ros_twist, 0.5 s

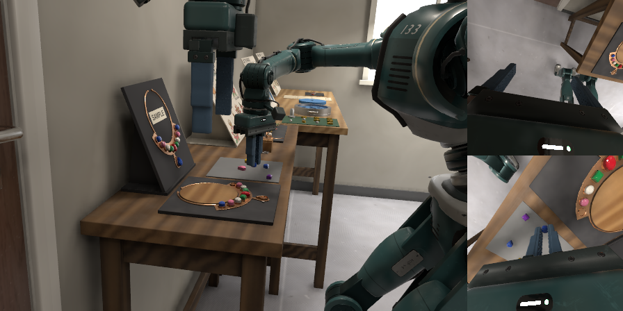R 419 -99 56, -1 0 -100, 53 85 -1, 13. L 412 435 263, 0 0 -100, 0 -100 0, 110. Base. Camera 309 927 349, 15 -95 -26, -99 -17 4

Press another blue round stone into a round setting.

right_twist: {linear: {x: 0.067, y: 0.128, z: -0.019}, angular: {x: 0.00, y: 0.00, z: 0.00}}
right_gripper: {position: 0.008}
left_twist: {linear: {x: 0.000, y: 0.000, z: 0.000}, angular: {x: 0.00, y: 0.00, z: 0.00}}
left_gripper: {position: 0.110}
cmd_vel: {linear: {x: 0.000, y: 0.000}, angular: {z: 0.000}}
